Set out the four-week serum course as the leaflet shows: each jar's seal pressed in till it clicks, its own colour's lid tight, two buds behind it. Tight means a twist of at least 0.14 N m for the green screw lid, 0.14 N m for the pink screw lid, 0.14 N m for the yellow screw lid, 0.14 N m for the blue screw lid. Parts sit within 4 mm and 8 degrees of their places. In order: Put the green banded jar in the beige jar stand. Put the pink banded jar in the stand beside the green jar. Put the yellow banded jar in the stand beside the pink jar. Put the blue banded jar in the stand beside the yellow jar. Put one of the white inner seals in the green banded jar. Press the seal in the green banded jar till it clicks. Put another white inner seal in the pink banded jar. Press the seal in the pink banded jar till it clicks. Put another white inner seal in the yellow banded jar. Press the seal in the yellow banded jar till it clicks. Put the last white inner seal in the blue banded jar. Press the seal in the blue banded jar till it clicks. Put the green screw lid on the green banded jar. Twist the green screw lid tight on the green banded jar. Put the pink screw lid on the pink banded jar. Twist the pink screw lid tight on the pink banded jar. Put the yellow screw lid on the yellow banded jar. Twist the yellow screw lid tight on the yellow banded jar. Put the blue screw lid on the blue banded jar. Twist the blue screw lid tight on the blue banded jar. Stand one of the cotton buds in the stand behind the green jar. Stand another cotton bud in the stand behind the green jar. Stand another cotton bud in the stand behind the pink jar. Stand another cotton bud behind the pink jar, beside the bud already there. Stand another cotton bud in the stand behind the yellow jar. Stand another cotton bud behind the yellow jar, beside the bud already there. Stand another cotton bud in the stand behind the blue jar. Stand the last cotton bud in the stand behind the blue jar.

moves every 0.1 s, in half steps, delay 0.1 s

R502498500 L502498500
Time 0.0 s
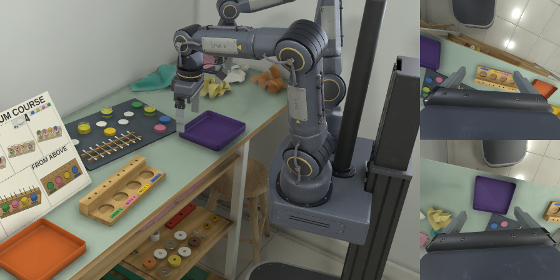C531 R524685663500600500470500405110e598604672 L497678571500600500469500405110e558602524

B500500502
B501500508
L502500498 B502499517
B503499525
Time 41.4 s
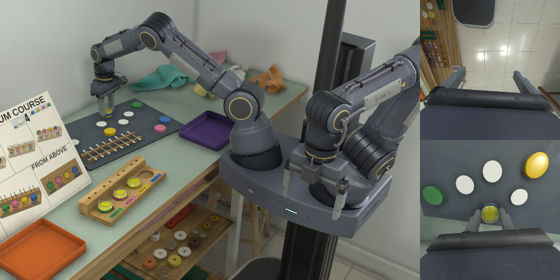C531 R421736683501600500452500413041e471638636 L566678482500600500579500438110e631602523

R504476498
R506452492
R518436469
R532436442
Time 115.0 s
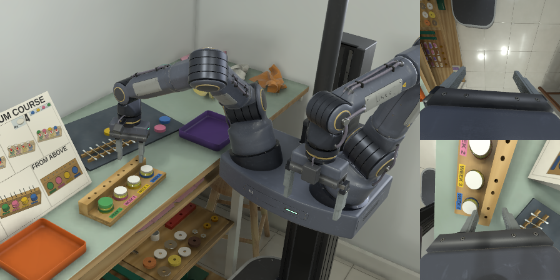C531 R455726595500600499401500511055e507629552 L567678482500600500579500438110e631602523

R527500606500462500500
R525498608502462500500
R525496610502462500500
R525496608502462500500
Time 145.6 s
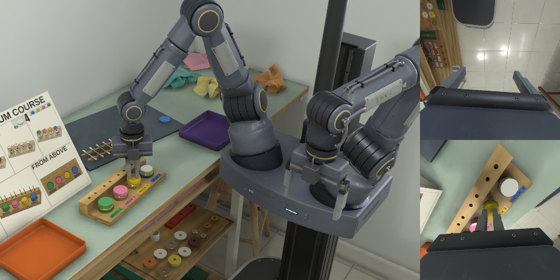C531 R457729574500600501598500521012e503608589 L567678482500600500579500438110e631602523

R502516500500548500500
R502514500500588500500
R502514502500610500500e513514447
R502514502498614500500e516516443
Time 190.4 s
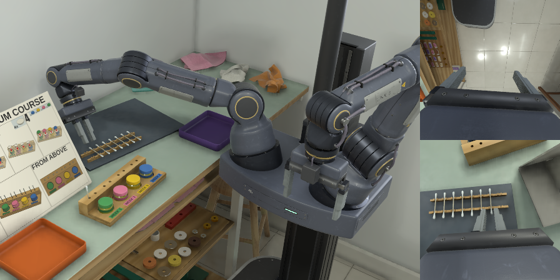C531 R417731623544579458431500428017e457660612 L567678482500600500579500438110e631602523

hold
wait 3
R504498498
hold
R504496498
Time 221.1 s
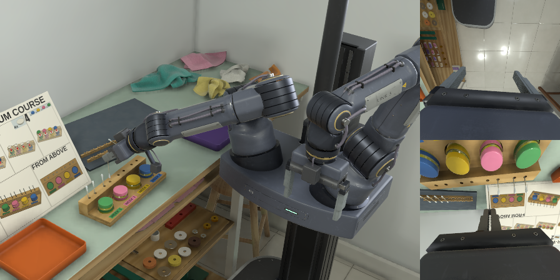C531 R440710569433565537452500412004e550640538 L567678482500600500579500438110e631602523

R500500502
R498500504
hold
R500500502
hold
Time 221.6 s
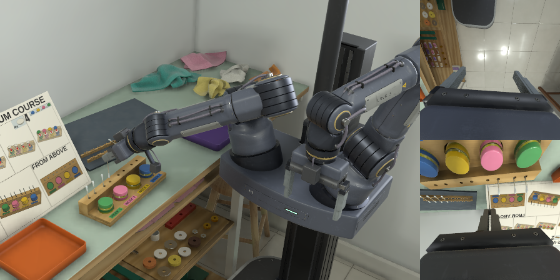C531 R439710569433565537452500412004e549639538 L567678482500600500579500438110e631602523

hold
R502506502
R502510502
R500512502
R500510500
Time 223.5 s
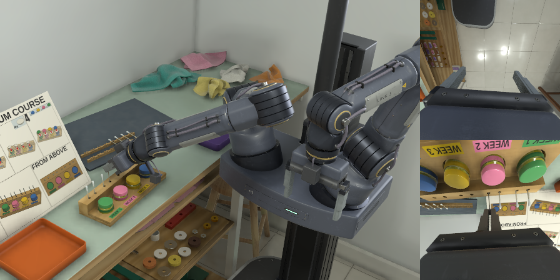C531 R439719569434565537452501412004e547644535 L567678482500600500579500438110e631602523

R502510502
hold
hold
hold
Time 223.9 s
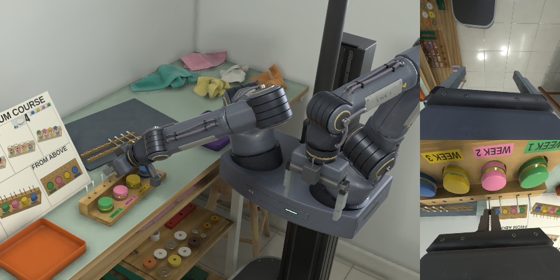C531 R439721569434565537452501412004e545645535 L567678482500600500579500438110e631602523

R500500502500500500514
R500500502500500500509
hold
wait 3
R504494500
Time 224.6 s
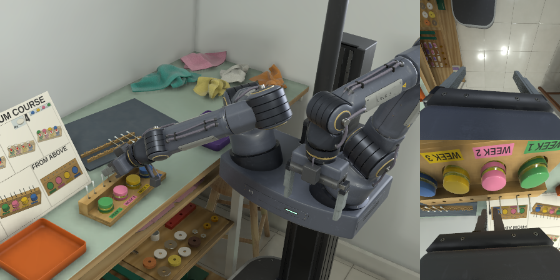C531 R439721569434565537452501412013e545645535 L567678482500600500579500438110e631602523

R512486495
R521480491
R525478488
R518486501496502496504
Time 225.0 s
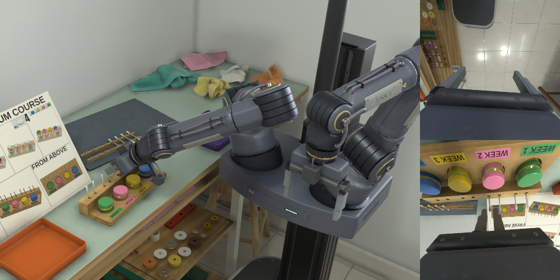C531 R443718567434565537452501412013e551644536 L567678482500600500579500438110e631602523

R504500526489502485500
R493510550483504477500
R488512559480504473500
R486510563478506471500
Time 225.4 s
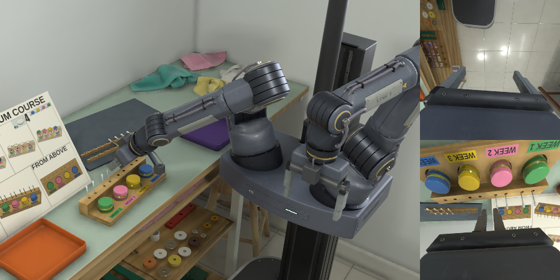C531 R443719574443576532450499414017e543633541 L567678482500600500579501438110e631602523

R484508565478506471500
R486506563478504471500
R488506559478504471500
R490506559480506471500
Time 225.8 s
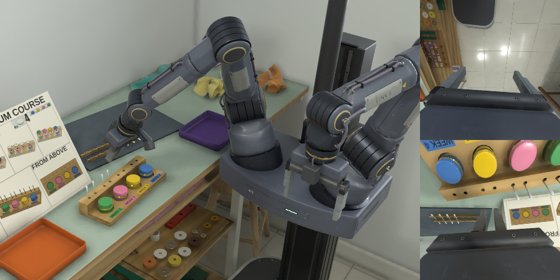C531 R440721587463591519446496416017e520615562 L567678482500600500579501438110e631602523

R490508558480506471500
R490506558478506471500
R490504559478506471500
R490502559478506471500
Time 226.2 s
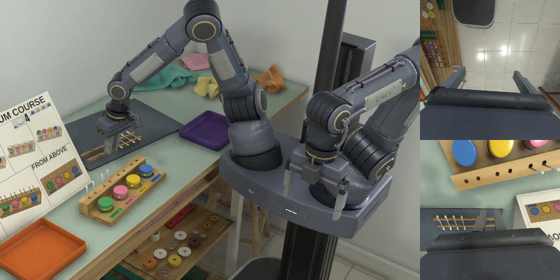C531 R438722600485599505441495419017e504610583 L567678482500600500579500438110e631602523

R490500559478504471500
R492500560478504471500
R492502560478506471500
R492504560478506471500
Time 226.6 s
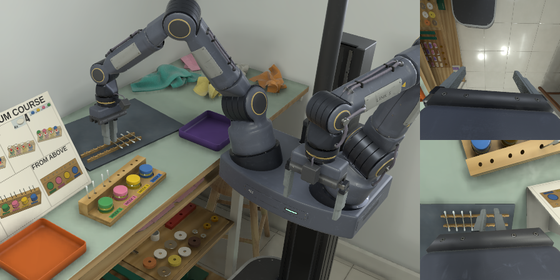C531 R436723612507599489438495422017e490614596 L567678482500600500579500438110e631602523

R492502560478504471500
R494500560480504471500
R494500562480506471500
R492502560478506471500
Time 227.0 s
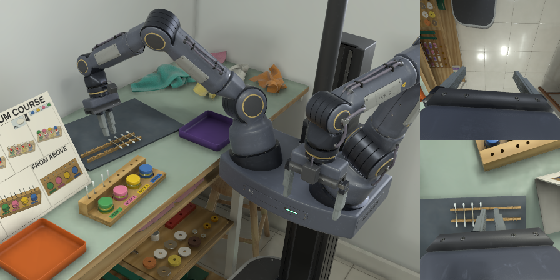C531 R433723627530591470433498425017e472630607 L567678482500600500579500438110e631602523

R493504554478506471500
R493516544483504477500
R496534528491502487500
R499538512e479544511
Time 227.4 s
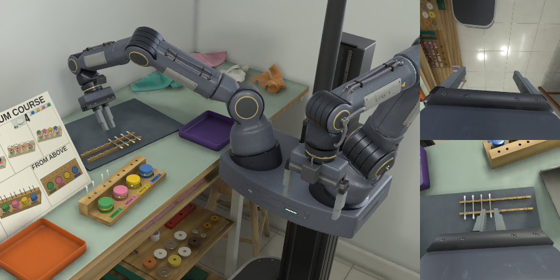C531 R431726636543581459431500427017e464643617 L566678482500600500579500438110e631602523

R502526504
R502512500
hold
hold
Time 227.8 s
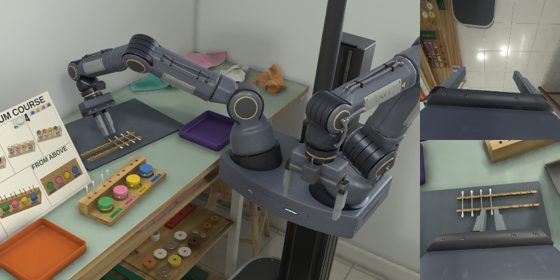C531 R431731637544580459431500428017e461649618 L567678482500600500579500438110e631603523

hold
hold
hold
R504496498
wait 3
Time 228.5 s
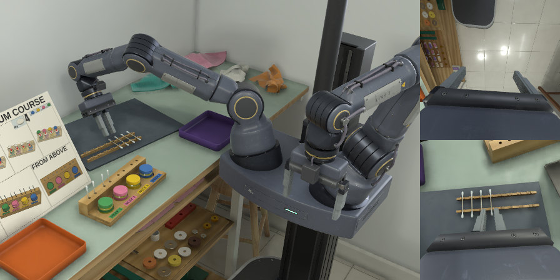C531 R432731637543580459431500428017e461649618 L567678482500600500579500438110e631603523

R500512498
R498522496
R498524496
R500518498
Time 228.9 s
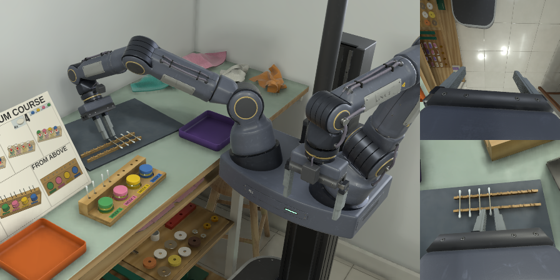C531 R431734636544580459431500428017e460651618 L567678482500600500579500438110e631603523

R502510500
R502506500
R502504500
R502502502
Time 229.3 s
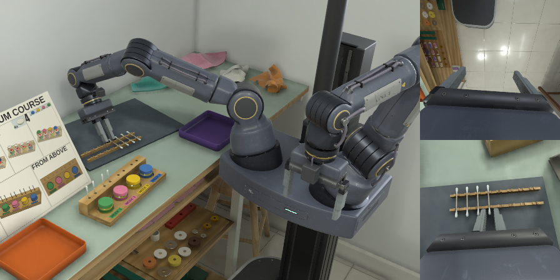C531 R431737636543580459431500428017e460653618 L567678482500600500579500438110e631602523

hold
hold
R502500500500500500483
hold
hold
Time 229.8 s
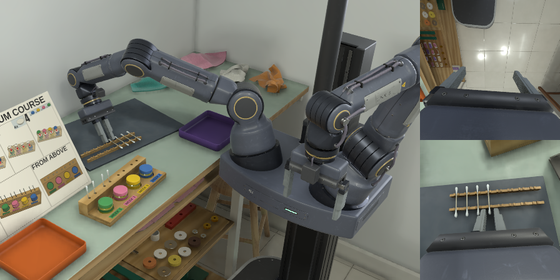C531 R431737636543580458431500428009e459653618 L567678482500600500579500438110e631602523

hold
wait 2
R504496500
R502474500
R500448498
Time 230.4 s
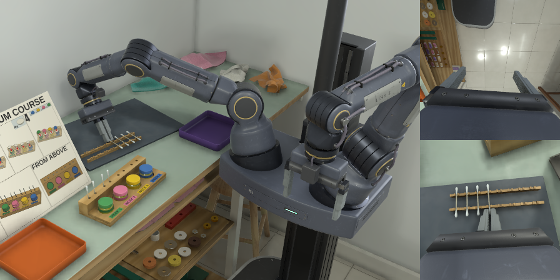C531 R431737636544580459431500428004e459653618 L566678482500600500579500438110e631603523

R503426490
R505420482
R506434476507498508500
R506458472515496519500
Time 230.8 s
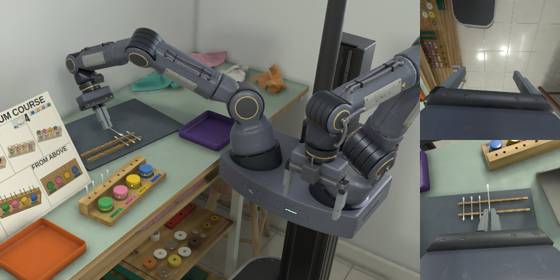C531 R431721633541582461431500427004e465640615 L567678482500600500579500438110e631603523

R512474467518494525500e549424447
R515480461520494529500
R517484459520496529500
R519488459520496529500
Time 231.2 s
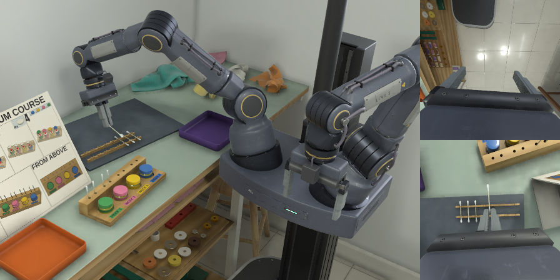C531 R433717624524594475434497425004e478623604 L567678482500600500579500438110e631602523

R517490457522494527500
R513490455522494527500
R511490455522496529500
R511490457520496529500
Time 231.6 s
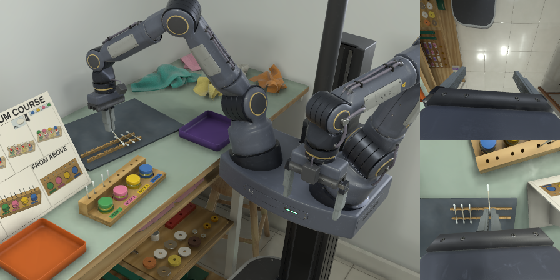C531 R435715616507599490438496422004e490613600 L567678482500600500579500438110e631602523

R511486455520494529500
R513484453520494529500e566474466
R513484451520494529500e565482450
R511486451522494529500e564492436
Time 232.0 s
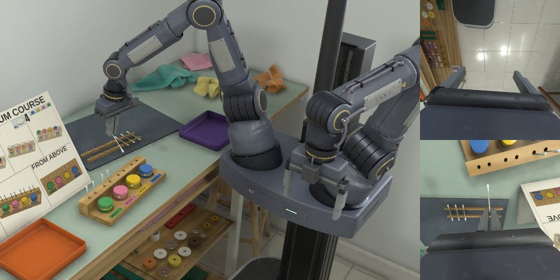C531 R438713606485599505442495419004e505606596 L567678482500600500579500438110e631602523

R513486453522496529500
R515484451520496529500
R515484451520494529500
R515484453522494529500
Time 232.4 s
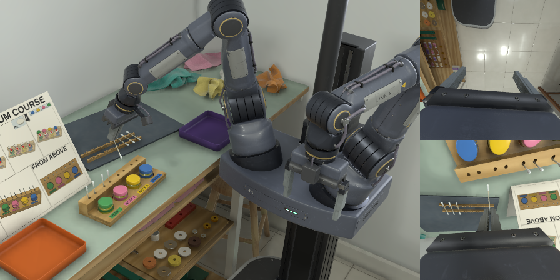C531 R440709595463591519446496416004e520606580 L567678482500600500579500438110e631603523

R513484453522496529500
R513482453520496529500
R511482455520494529500
R511488459518494527500
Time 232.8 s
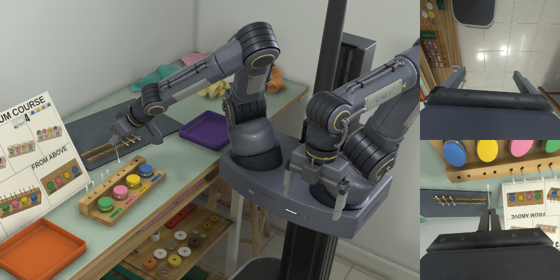C531 R443706584444576532449498414004e538616558 L567678482500600500579500438110e631603523

R510506467515496519500
R510522477509498513500
R505524490
R502516500
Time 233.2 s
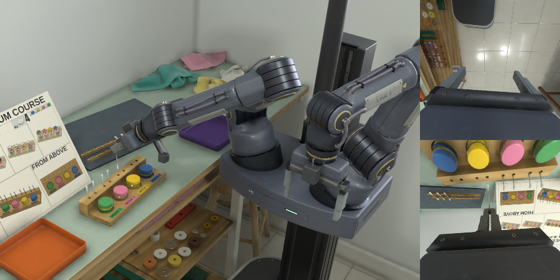C531 R445708577433565537452500413004e550631544 L567678482500600500579500438110e631603523

hold
R500502502
R500500502
hold
hold
